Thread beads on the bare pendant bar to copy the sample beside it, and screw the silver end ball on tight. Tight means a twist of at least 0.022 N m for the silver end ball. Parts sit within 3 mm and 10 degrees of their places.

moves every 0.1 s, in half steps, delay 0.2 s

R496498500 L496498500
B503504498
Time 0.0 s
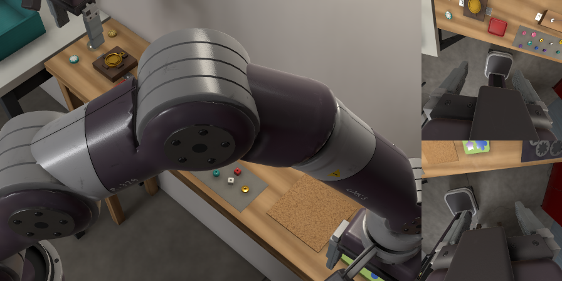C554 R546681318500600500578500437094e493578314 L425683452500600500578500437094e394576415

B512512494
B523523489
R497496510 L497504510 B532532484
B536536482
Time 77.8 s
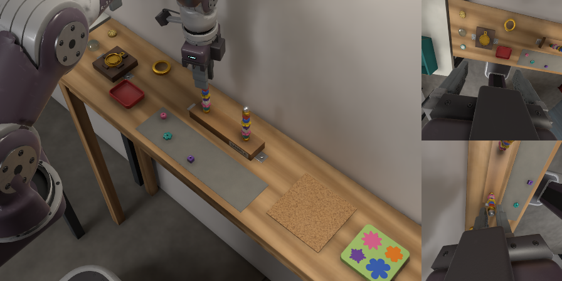C554 R486713445500600500484500401021e463605404 L432683481500600500573500431094e398576446

R500498498500392500500
R500498498500392500500
R500498498500392500500
R500498498500392500500
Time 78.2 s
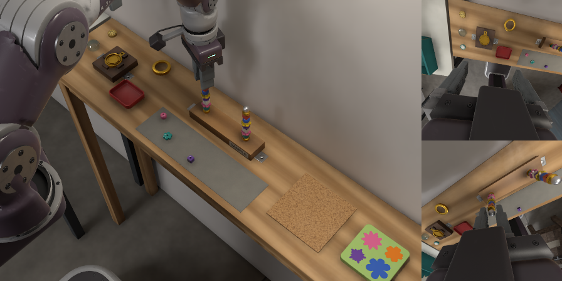C554 R486714445500600500562500421021e463605404 L432683481500600500573500431094e398576446

R498498498500392500500
R498498498500394500500
R500498498502392500500
R500498498502392500500
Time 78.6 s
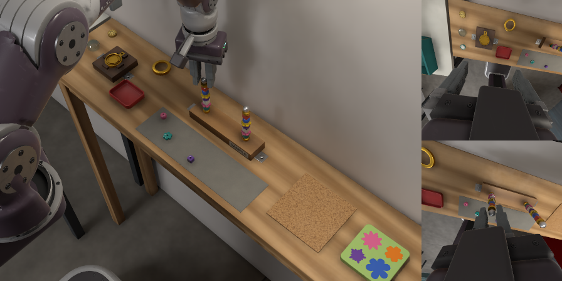C554 R486713445500600500600500491021e463605404 L432683481500600500573500431094e398576446

R500498498500392500500
R498498498500392498500
R498498498500394498500
R498498498500394500500
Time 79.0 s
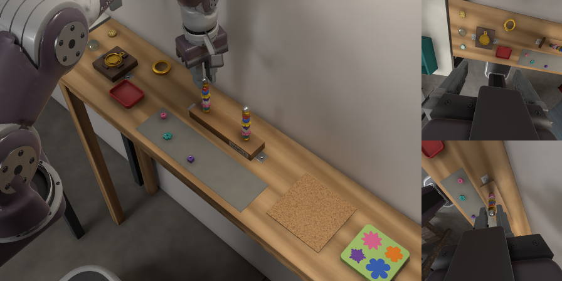C554 R486713445500600500574500567021e463605403 L432683481500600500573500431094e398576446

R500498498500400500500
R500498498500438500500
R500498498500478500500
hold
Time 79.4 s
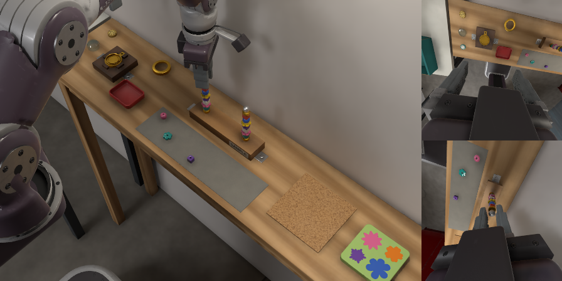C554 R486713445500600500516500599021e463605404 L432683481500600500573500431094e398576446

R500498496502500500488
hold
R498498498500502500500
hold
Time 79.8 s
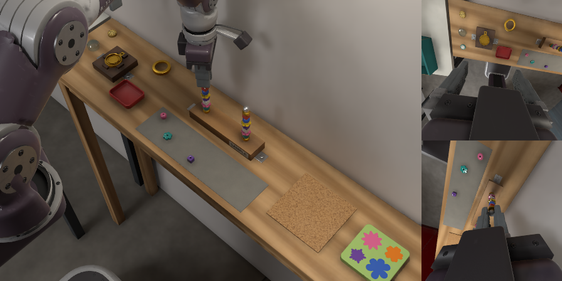C554 R486713445500600500514500599013e463605403 L432683481500600500573500431094e398576446

R500498498500508500500
R500498498500546500500
R500498498500586500500
R498498498500604500500
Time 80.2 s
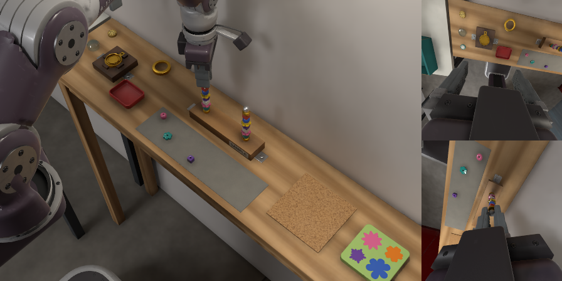C554 R486713445500600500530500596013e463605403 L432683481500600500573500431094e398576446

R498498498500606500500
R498498498500608500500
R500498496500608500500
R500498496500608500500
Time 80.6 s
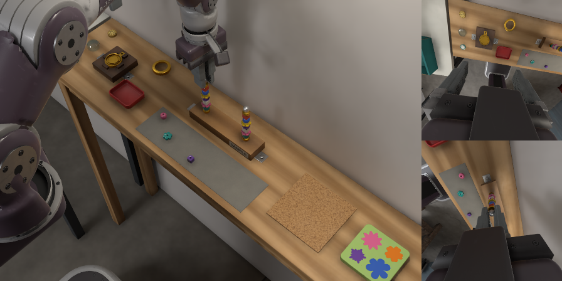C554 R486713445500600500589500545013e463605403 L432683481500600500573500431094e398576446

R500498498500608500500
R500498498500606500500
R500496498500606500500
R500496498500608500500
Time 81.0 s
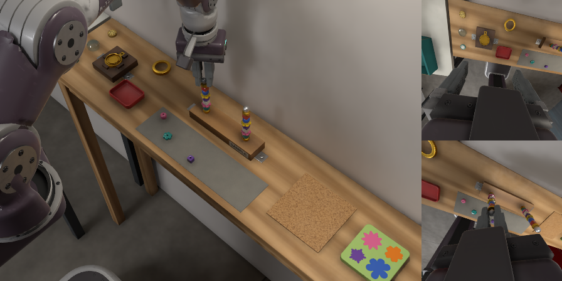C554 R486713445500600500594500466013e463605403 L432683481500600500573500431094e398576446

R500498498500608500500
R500498498500608500500
R498498498502608500500
R498498498500608500500
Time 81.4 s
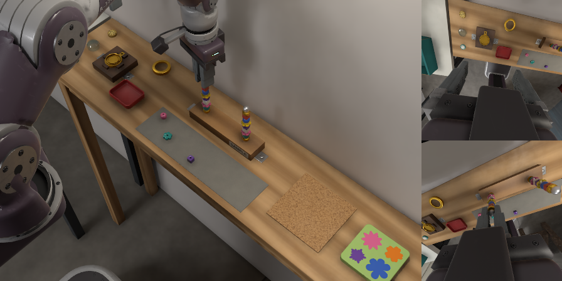C554 R487713445500600500539500408013e463605403 L432683481500600500573500431094e398576446

R498498498500608500500
R498498498500608500500
R498498498500608500500
R498498498500608500500
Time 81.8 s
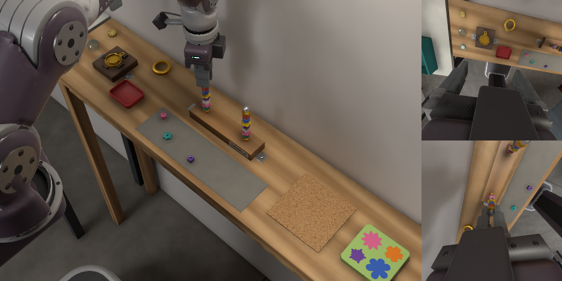C554 R486713445500600500459500409013e463605403 L432683481500600500573500431094e398576446

R498498496500600498500
R500498496500562498500
hold
hold
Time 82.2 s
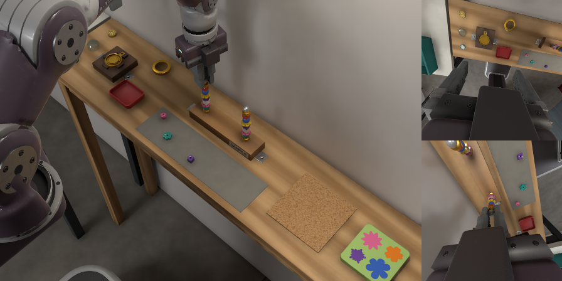C554 R486713445500600500411500454013e463605403 L432683481500600500573500431094e398576446

hold
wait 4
R498498496500500500515
R498498496500500500508
hold
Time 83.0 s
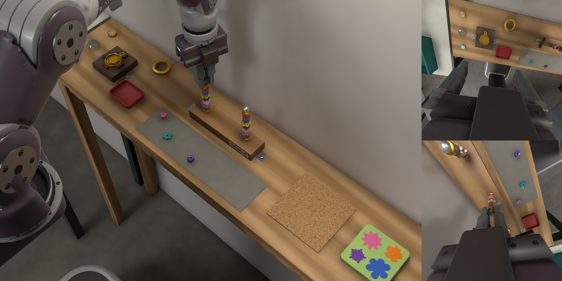C554 R486713445500600500411500455013e463605403 L432683481500600500573500431094e398576446

hold
R500498498500476500500
R500498498500432500500
R500498498500402500500
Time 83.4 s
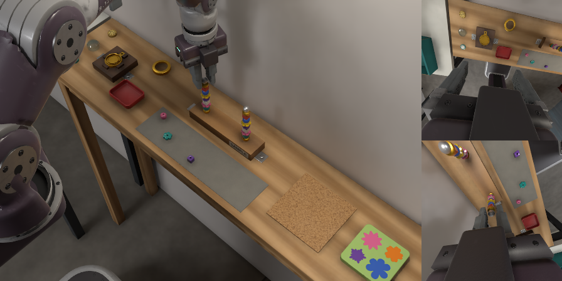C554 R486713445500600500412500453021e463605403 L432683481500600500573500431094e398576446

R500498498500394500500
R500498498500394500500
R498498498500392502500
R498498498500392502500
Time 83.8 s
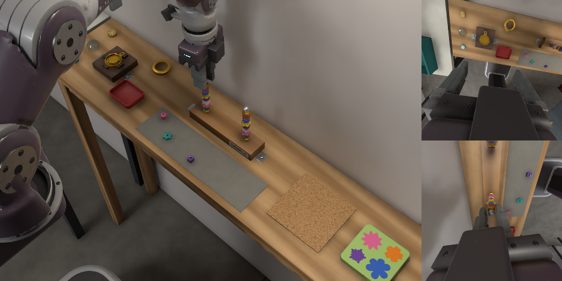C554 R486713445500600500465500407021e462605403 L432683481500600500573500431094e398576446

R498498498500392500500
R500498498500392500500
R500498496500392500500
R500498496500392500500
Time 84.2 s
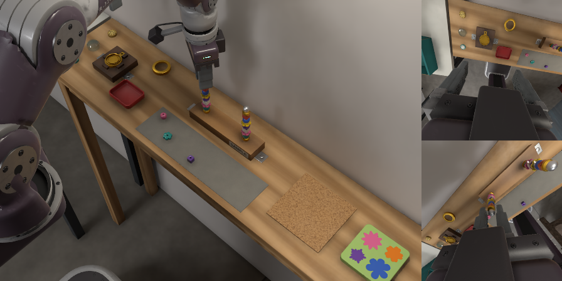C554 R486713445500600500544500410021e463605403 L432683481500600500573500431094e398576446

R498498498500392500500
R498498498500392500500
R498498498500394500500
R500498498500394500500
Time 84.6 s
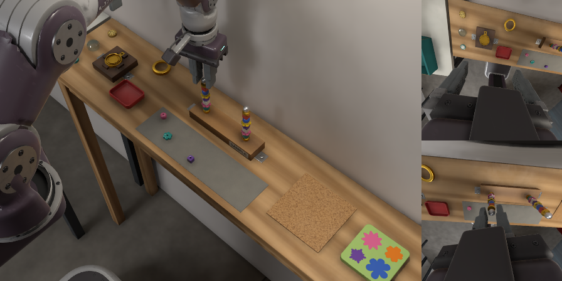C554 R486713445500600500596500472021e462605403 L432683481500600500573500431094e398576446

R500498498500392500500
R500498498500392500500
R500498498500392500500
R500500496500392500500
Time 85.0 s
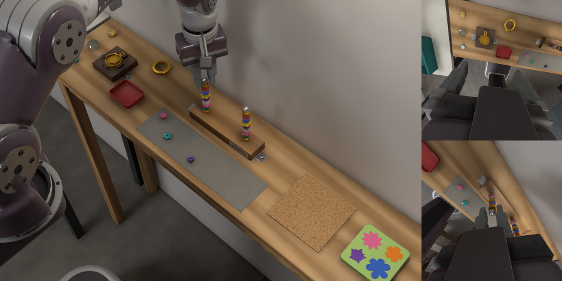C554 R486713445500600500586500550021e463605403 L432683481500600500573500431094e398576446

R498500498502392500500
R498498498502416500500
R500496498500460500500
R500498498
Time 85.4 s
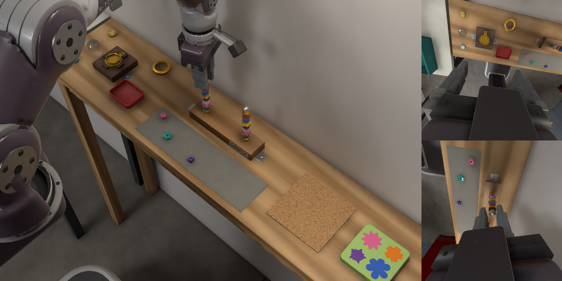C554 R486713445500600500524500597021e463605403 L432683481500600500573500431094e398576446

hold
R498498498500502500488
hold
hold
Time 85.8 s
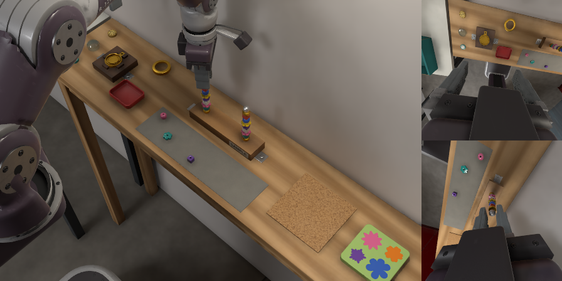C554 R486713445500600500514500599019e463605403 L432683481500600500573500431094e398576446

hold
R500498498500524500496
R500498498500568500504
R500498496500598500500
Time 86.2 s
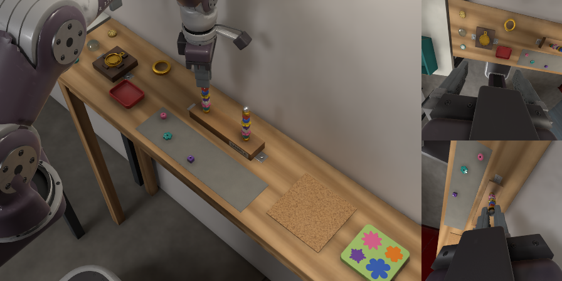C554 R486713445500600500517500599013e463605403 L432683481500600500573500431094e398576446

R498498496500606500500
R498498498500606500500
R500498498500608500500
R500498498500608500500
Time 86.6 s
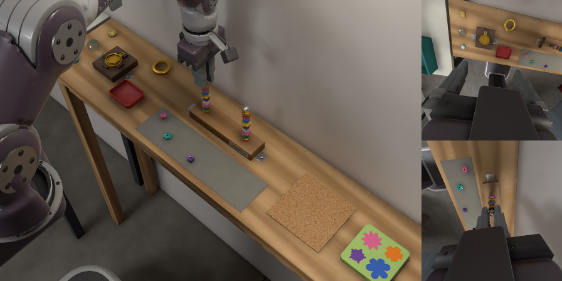C554 R486713445500600500578500563013e463605403 L432683481500600500573500431094e398576446

R500496496500606500500
R500496498500608500500
R500496498500608500500
R498498498500608500500
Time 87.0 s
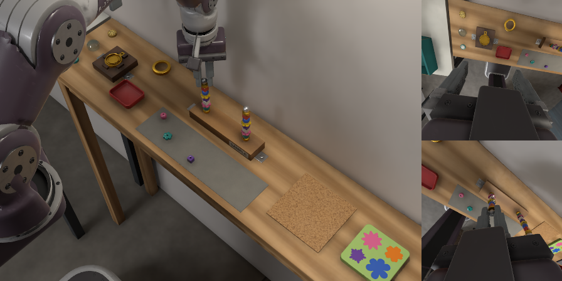C554 R486713445500600500599500486013e463605403 L432683481500600500573500431094e398576446

R498498498500608500500
R498498498500608500500
R498498498500608500500
R500498498500608500500
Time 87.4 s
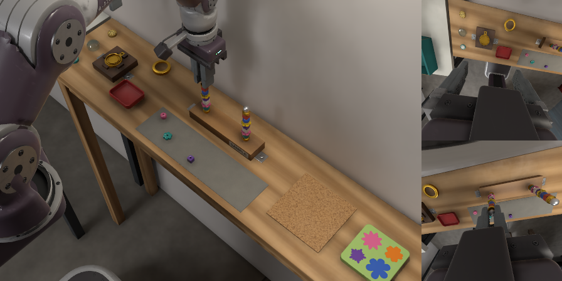C554 R486713445500600500557500418013e462605403 L432683481500600500573500431094e398576446

R500498498500608500500
R500498496500606500500
R500498496500606500500
R500498498500608500500
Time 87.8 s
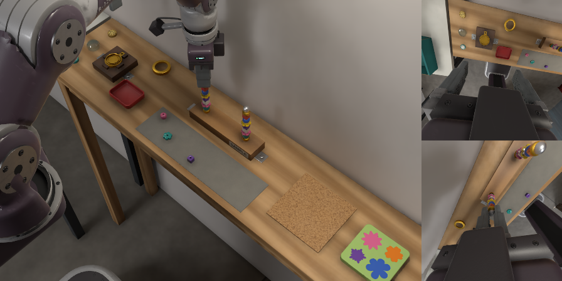C554 R486713445500600500478500402013e463605403 L432683481500600500573500431094e398576446

R500498498500608500500
R500498498500582500514
R500498498500540500508
hold
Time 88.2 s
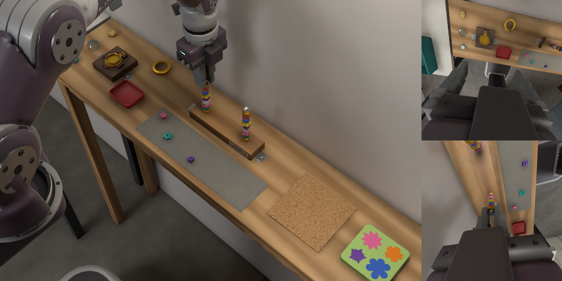C554 R486713445500600500415500447015e463606403 L432683481500600500573500431094e398576446

hold
R498498498500474500500
R498498496500432500500
R498498496500402500500
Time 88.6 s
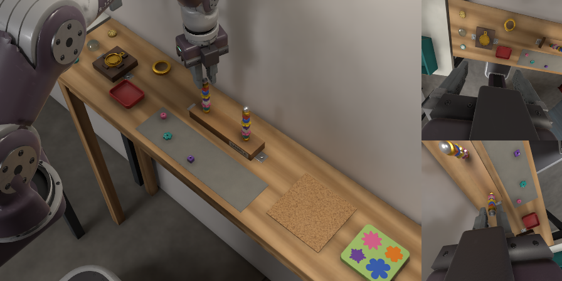C554 R487713445500600500412500453021e463606403 L432683481500600500573500431094e398576446

R498498498500394500500
R498498498500392500500
R500498498500392500500
R500498498502392500500
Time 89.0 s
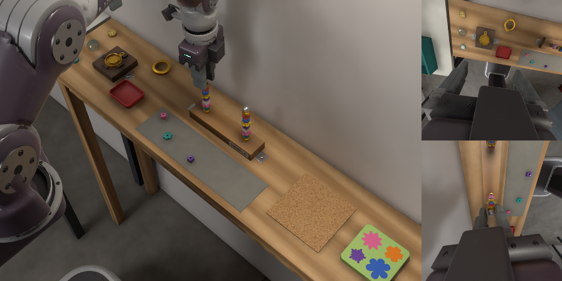C554 R486713445500600500464500407021e462606403 L432683481500600500573500431094e398576446

R498498498502392500500
R498498496500392500500
R500498498500392500500
R500498498500392500500
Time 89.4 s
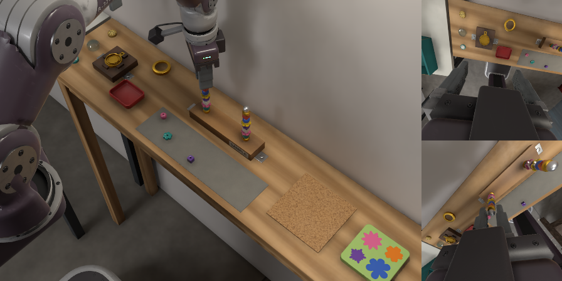C554 R486713445500600500545500410021e462605403 L432683481500600500573500431094e398576446

R500498498500394500500
R498498498500394500500
R498498498500392500500
R500498496500392498500
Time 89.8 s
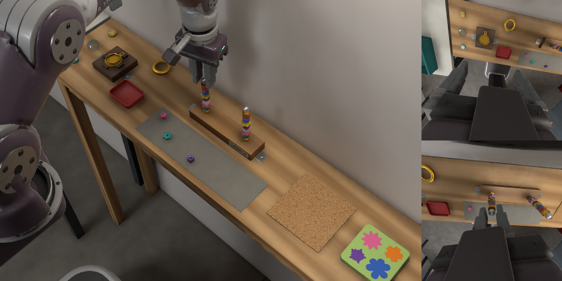C554 R486713445500600500596500471021e462605403 L432683481500600500573500431094e398576446

R500500496500392498500
R500500498500392500500
R500498498500392500500
R498498498500392500500
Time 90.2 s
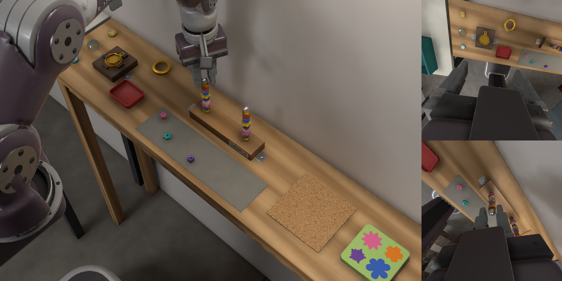C554 R486713445500600500586500551021e462606403 L432683481500600500573500431094e398576446

R498498498500392500500
R500498498500418500500
R500498498502462500500
R498498498502490500500
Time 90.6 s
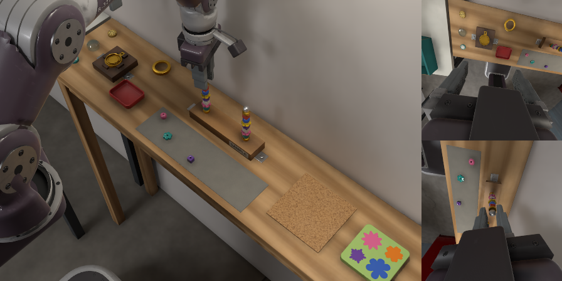C554 R486713445500600500524500597021e462606403 L432683481500600500573500431094e398576446

hold
R500498498500502500488
hold
R500498498500500500500
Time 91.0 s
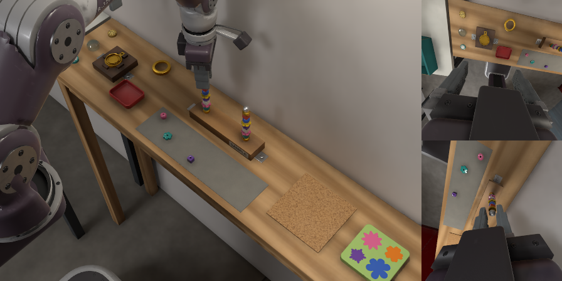C554 R486713445500600500514500599021e462606403 L432683481500600500573500431094e398576446

hold
R498498496500500500496
R498498496500500500504
hold
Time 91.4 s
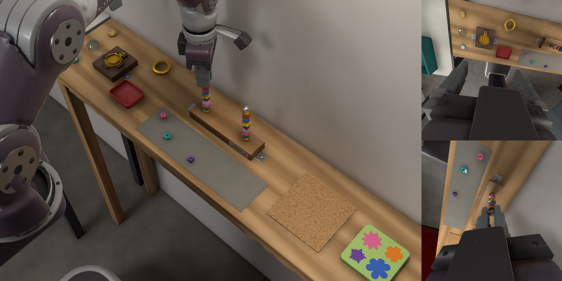C554 R486713445500600500515500599013e462606403 L432683481500600500573500431094e398576446

R500498498
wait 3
R500498498500546500500
R500498498500592500500
R498498496500606500500
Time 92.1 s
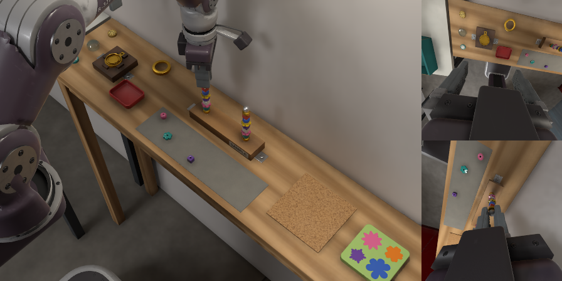C554 R486713445500600500519500598013e463606403 L432683481500600500573500431094e398576446

R498498496500606500500
R500498496500608500500
R500498498500608500500
R500498498500608500500
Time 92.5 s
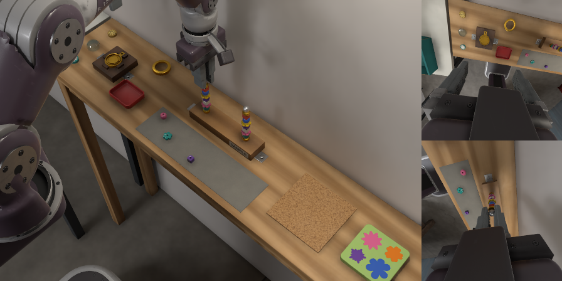C554 R486713445500600501584500554013e462605402 L432683481500600500573500431094e398576446

R498498498500608500500
R498498498500608500500
R500498498500606500500
R500498496500606500500
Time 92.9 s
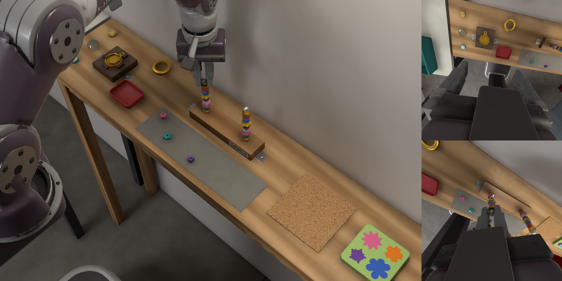C554 R486713445500600500597500475013e462605403 L432683481500600500573500431094e398576446

R500498496500608500500
R500498498500608500500
R500498498500608500500
R498498498500608500500
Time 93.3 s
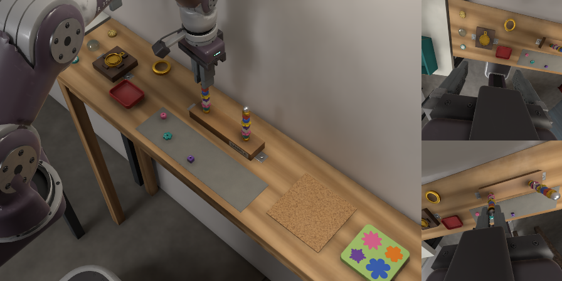C554 R486713445500600500548500412013e462606403 L432683481500600500573500431094e398576446

R498498498500608500500
R498498498500608500500
R498496498500608500500
R498496496500608500500
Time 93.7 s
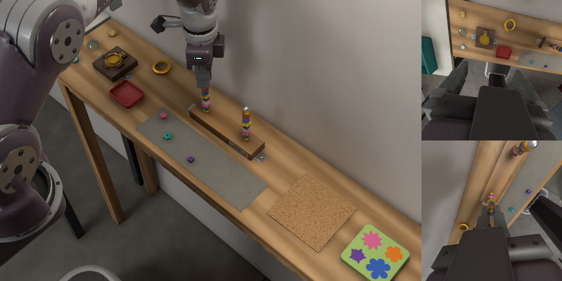C554 R486713445500600500469500405013e462606403 L432683481500600500573500431094e398576446

R500498496500600500514
R500498498500562500508
R498498498500512500500
R498498498500456500500
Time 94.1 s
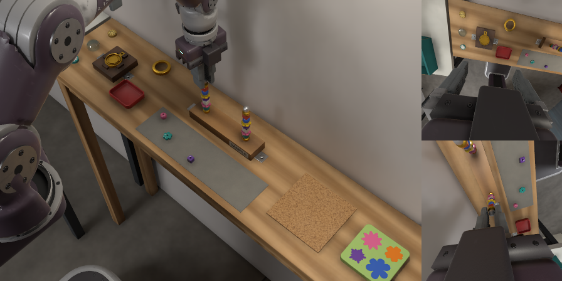C554 R486713445500600500412500452027e462606402 L432683481500600500573500431094e398576446

R500498498500414500500
R500498498500396500500
R500498498502392500500
R500498498502392500500e504496506 Le502504502
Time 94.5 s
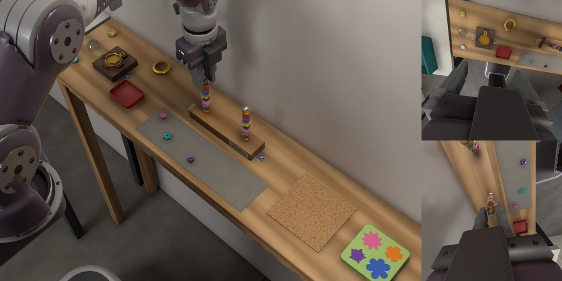C554 R486713445500600500438499422021e462606403 L432683481500600500573500431094e398576446

R500498498500392500500
R500498498500392500500
R500498498500392500500
R500498498500392500500
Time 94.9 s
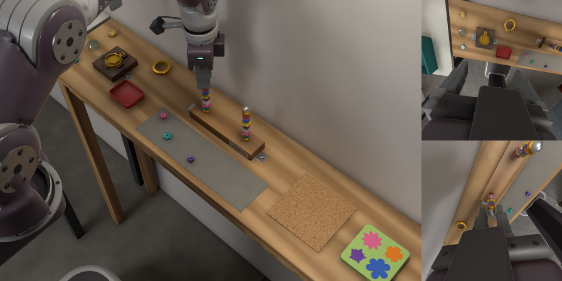C554 R486713445500600500515500401021e463605403 L432683481500600500573500431094e398576446

R498498498500392500500
R498498498500392500500
R498498498500392500500
R498498498500394500500
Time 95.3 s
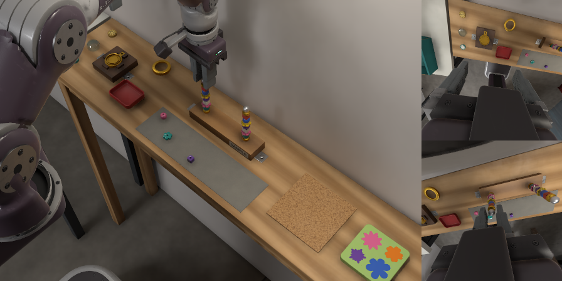C554 R486713445500600500583500444021e463605403 L432683481500600500573500431094e398576446

R500498498502394500500
R500498498502392500500
R498498496500392500500
R498498496500392498500
